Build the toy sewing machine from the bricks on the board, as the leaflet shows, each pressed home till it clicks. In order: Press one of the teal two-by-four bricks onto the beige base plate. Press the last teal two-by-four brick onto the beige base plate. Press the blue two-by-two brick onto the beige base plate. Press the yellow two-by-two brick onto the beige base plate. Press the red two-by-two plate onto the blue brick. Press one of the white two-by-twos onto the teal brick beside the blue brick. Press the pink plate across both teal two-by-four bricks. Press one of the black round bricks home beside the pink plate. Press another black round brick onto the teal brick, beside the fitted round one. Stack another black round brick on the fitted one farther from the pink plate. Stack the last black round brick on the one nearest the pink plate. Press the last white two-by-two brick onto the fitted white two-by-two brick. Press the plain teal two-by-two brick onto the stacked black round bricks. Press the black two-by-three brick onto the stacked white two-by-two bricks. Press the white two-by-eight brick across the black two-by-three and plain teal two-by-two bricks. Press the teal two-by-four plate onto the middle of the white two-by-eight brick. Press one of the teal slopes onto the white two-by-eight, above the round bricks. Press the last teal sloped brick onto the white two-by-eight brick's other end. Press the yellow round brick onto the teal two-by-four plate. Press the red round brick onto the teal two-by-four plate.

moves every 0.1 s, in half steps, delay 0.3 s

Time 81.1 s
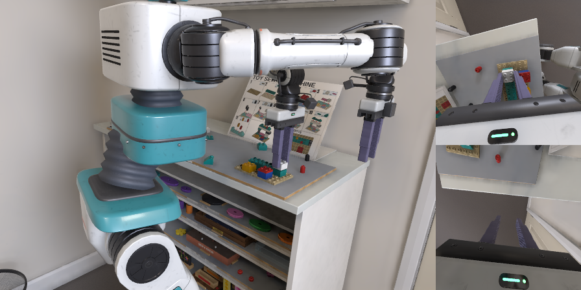C518 R610574470500600498570501571044e575501405 L553587478499600499427499432030e506506536

hold
L504508498
L501508498501502498500
L501506498500504500500
L499506497
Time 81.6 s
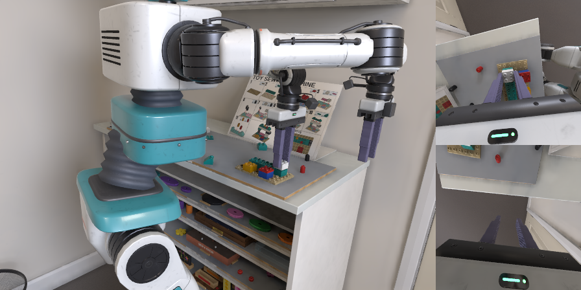C518 R610575470500600498570501571044e575501405 L553587478499600500427499432030e506506535

L499506494500498500500
L498506496498494499500
hold
L498508499500502500500
L497506498502506501500
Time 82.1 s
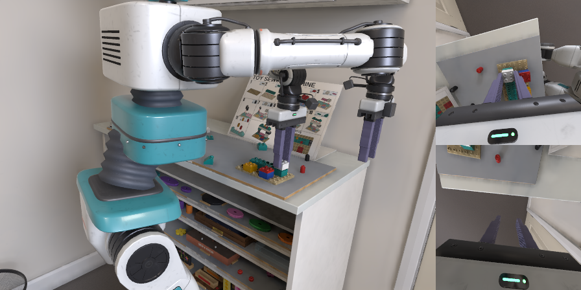C518 R610575470500600498570501571044e575501405 L553587478499600500426500432030e506506535

L497506501
L496508502499500502500
L498508503500494500500
hold
L497506505502500501500
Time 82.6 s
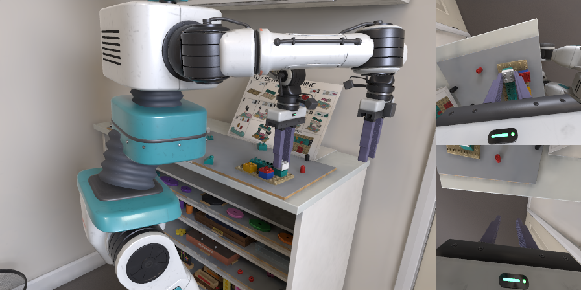C518 R610575470500600498570501571044e575501405 L553587478500600500426500433030e506506535

L497506505500506500500
L500508504500506500500
L501508503502500501500
L502508504502494501500
L502506504500494500500
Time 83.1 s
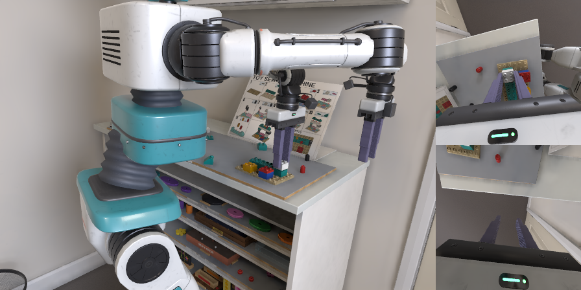C518 R610575470500600498570501571044e575501405 L553587478500600499426499432030e506506536

L503506502500498500500
L503508502502504501500
L502508501500506500500
L500506500
L500506500500496500500
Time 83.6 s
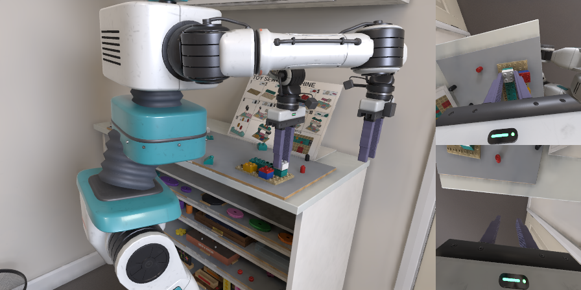C518 R610575470500600498570501571044e575501405 L553587478499600499428499431030e506506535

L498506499502492501500
hold
L497508498500504500500
L496508500500508500500
hold
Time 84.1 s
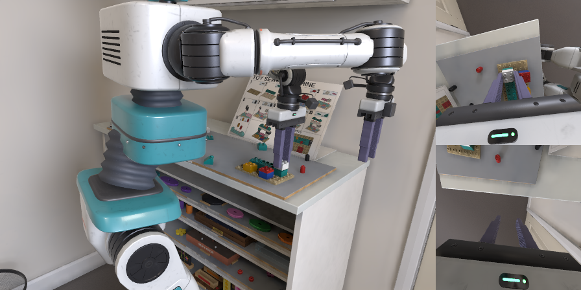C518 R610575470500600498570501571044e575501405 L553587478499600500428499431030e506506535

L496506502499498502500
L496506502499494502500
L498508503
L500508504502502501500
L500508504502506501500
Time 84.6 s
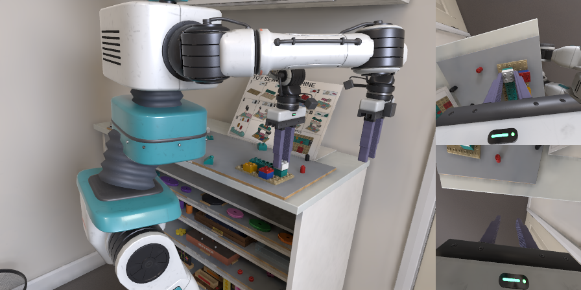C518 R610575470500600498570501571044e575501405 L553587478500600500426499432030e506506536

L501506506502506501500
L502508504502500501500
L505508503500492500500
L504506500
hold
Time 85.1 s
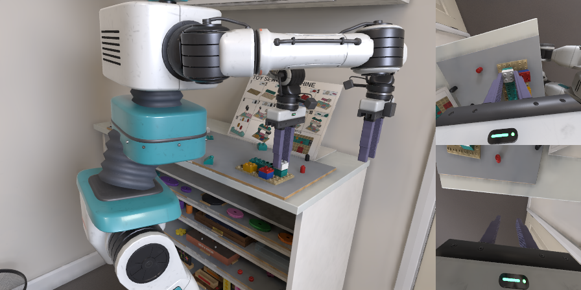C518 R610574470500600498570501571044e574501405 L553587478500600500425499434030e506506536

L501508498502506501500
L499506497500508500500
L500506496500502500500
L498506496499494502500
L495506497499492502500
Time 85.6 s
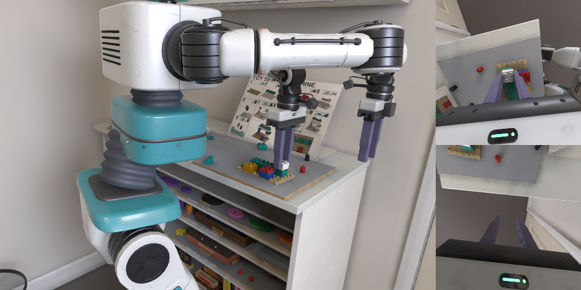C518 R610574470500600498570501571044e575501405 L554587478499600500426500432030e506506535

L494508499500498500500
L494506499500506500500
L493508503499508502500
L494506506
L496508507502496501500
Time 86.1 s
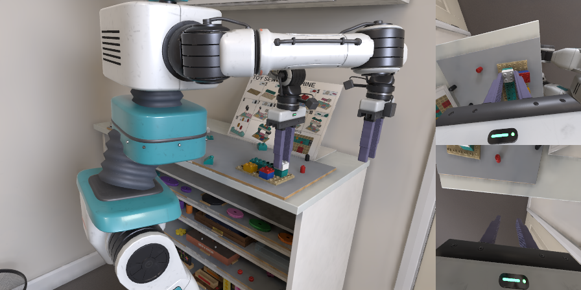C518 R610575470500600498570501571044e575501405 L553587477500600500428500431030e506506535

L499508506502492501500
L499508509
L500506507502502501500
L502508508502506501500
L505508508
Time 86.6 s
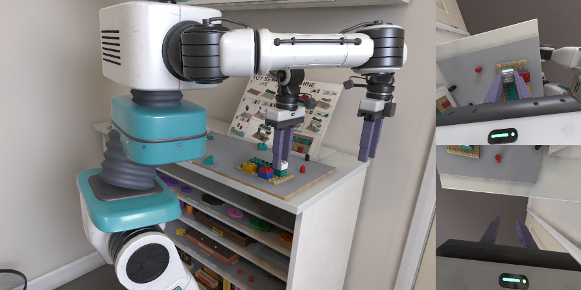C518 R610574470500600498570501571044e575501405 L553587478500600500427499431030e506506536

hold
L504506505500494500500
hold
L503508502502500501500
L504506500502506501500
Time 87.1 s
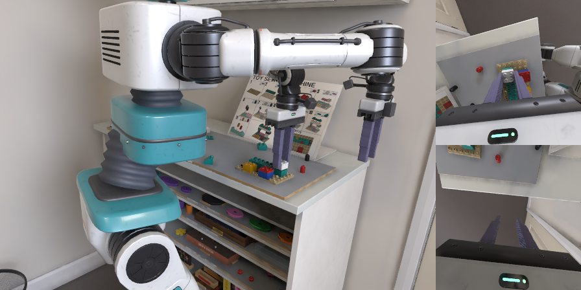C518 R610574470500600498570501571044e575501405 L553587478500600500426499432030e506506536

L504508498
hold
L500506496500494500500
L500506493
hold
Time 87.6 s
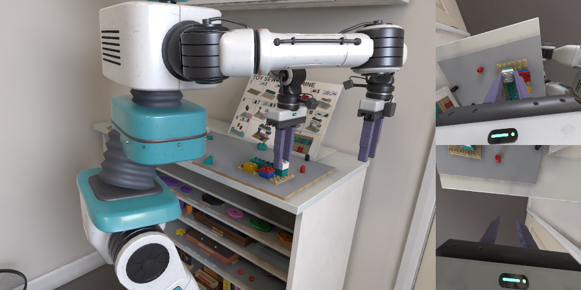C518 R610574470500600498570501571044e575501405 L554587479499600500426500433030e506506535

L496506495497504501500
L495506497497508501500
L494508499500504500500
L494508501502496501500
L496506502499492502500
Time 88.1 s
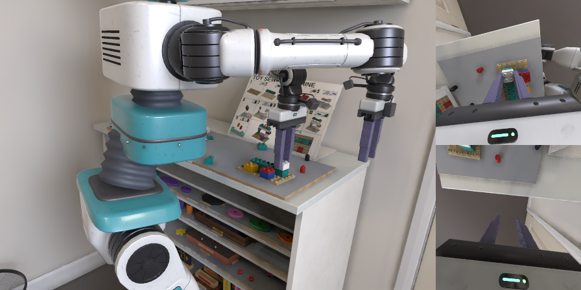C518 R610575470500600498570501571044e575501405 L554587478500600500427500432030e506506535

L495506504499496502500
L495508504502504501500
L498508503502508501500
hold
L499508506501498503500
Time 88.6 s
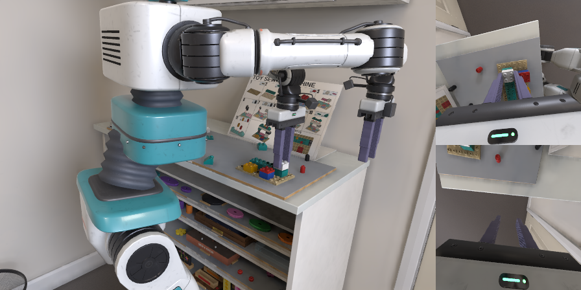C518 R610575470500600498570501571044e575501405 L553587478500600499428499431030e506506536

L497508505502492501500
L499508506
L500506504501500503500
L500508507501506503500
L500508504502506501500
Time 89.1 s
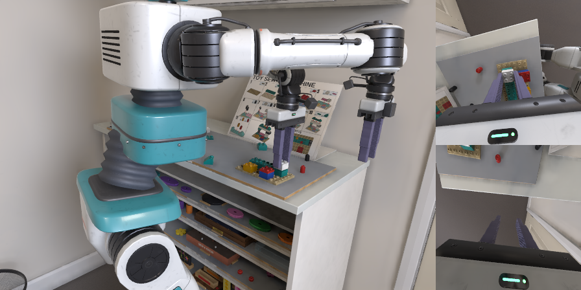C518 R610575470500600498570501571044e575501405 L553587478500600499427500431030e506506536

L502508504502500501500
L501506503502494501500
L501506503500492500500
L502508501500498500500
L502508501502506501500
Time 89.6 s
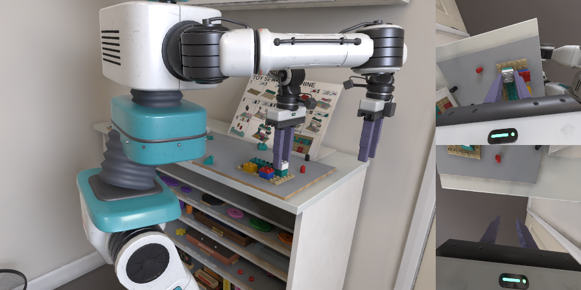C518 R610574470500600498570501571044e575501405 L553587478499600499426499433030e506506535

L501506503502508501500
L500506500500502500500
L501506498500494500500
L500508500500492500500
L498506499499498502500
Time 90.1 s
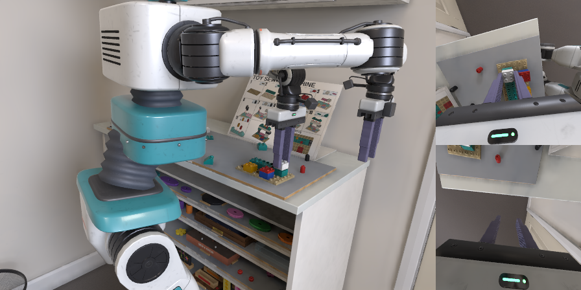C518 R610574470500600498570501571044e575501405 L553587478499600500426500433030e506506535

L498506499499506502500
L499508502500508500500
hold
L497506501499496502500
L498506499501492503500
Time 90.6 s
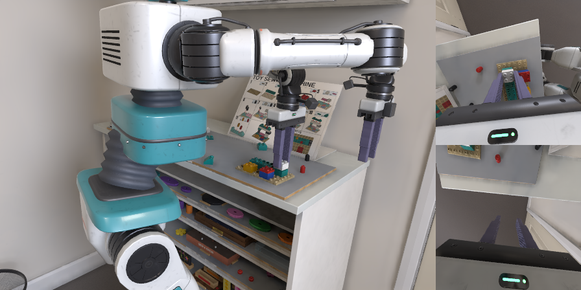C518 R610575470500600498570501571044e575501405 L553587478499600500427499432030e506506535

L499506502
L501508503500502500500
L501508503500508500500
hold
L503506499502498501500
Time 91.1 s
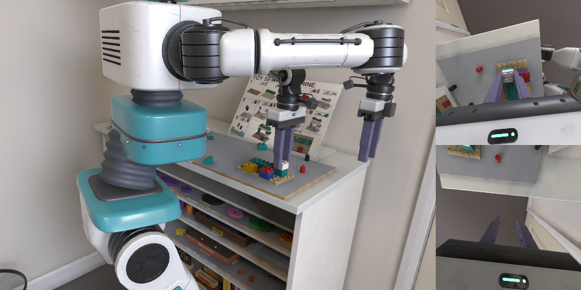C518 R610575470500600498570501571044e575501405 L553587478499600500428499431030e506506535

L503506499500492500500
hold
L501508498500500500500
L501508498500506500500
L498506499499508502500
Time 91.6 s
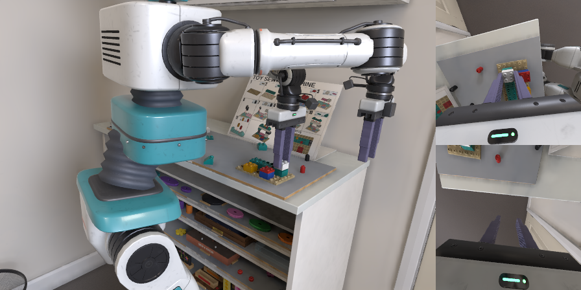C518 R610575470500600498570501571044e575501405 L553587478500600500427500431030e506506535

L497506498499502502500
L497506498500494500500
L494508499500492500500
L493506500499498502500
L494506501499506502500
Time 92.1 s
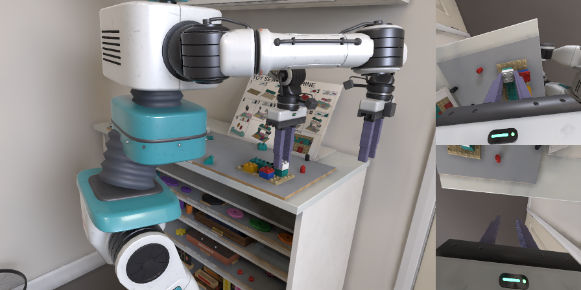C518 R610575470500600498570501571044e575501405 L553587478500600500426500433030e506506535

L498508503
L498508503502504501500
hold
hold
L499498502500498500500
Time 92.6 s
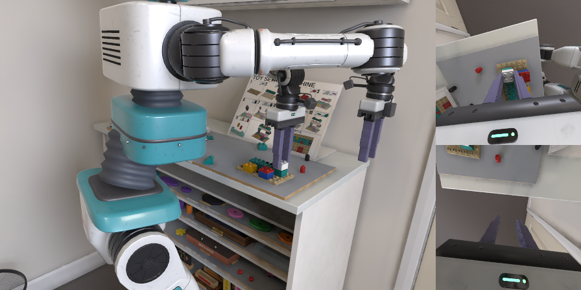C518 R610574470500600498570501571044e575501405 L553587478500600499426499433030e506506536

L498496503502496501500
L502496504502494501500
L502498504500494500500
hold
L502500501
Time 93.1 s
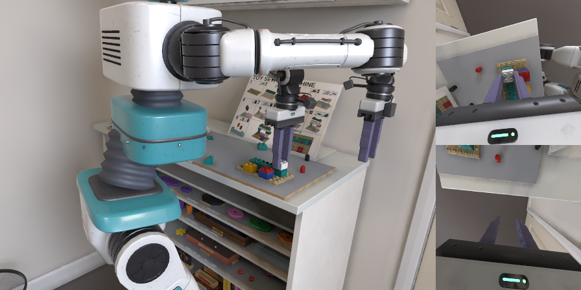C518 R610575470500600498570501571044e575501405 L552586478499600500427500432030e506506536

hold
hold
L499500497
L500500496
hold
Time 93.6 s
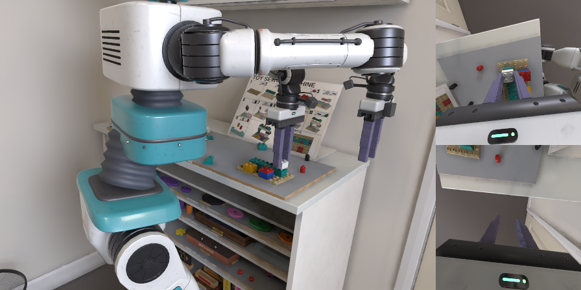C518 R610575470500600498570501571044e575501405 L553586478500600500428500430030e506506536

hold
hold
L500504500
L500510500
L500512500
L500514500
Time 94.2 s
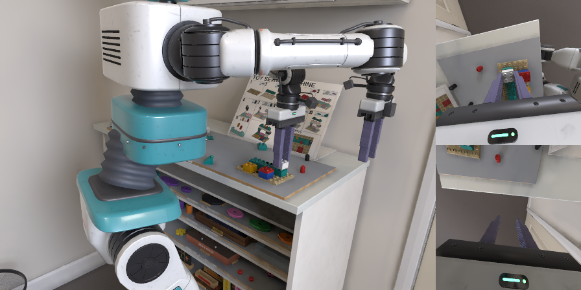C518 R610575470500600498570501571044e575501405 L553586478500600500428500430030e506506535

L500516500
L500516500
hold
L500516500
hold
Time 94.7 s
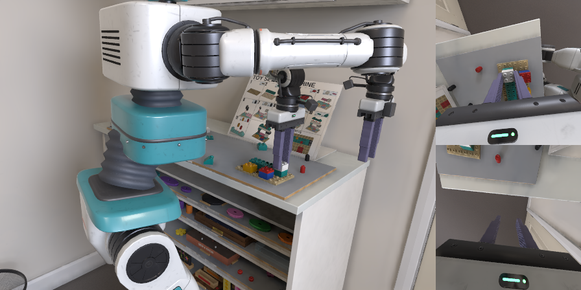C518 R610574470500600498570501571044e575501405 L553588478500600500428500430030e506507535

L500518500
hold
hold
L502500501
hold
L501500498
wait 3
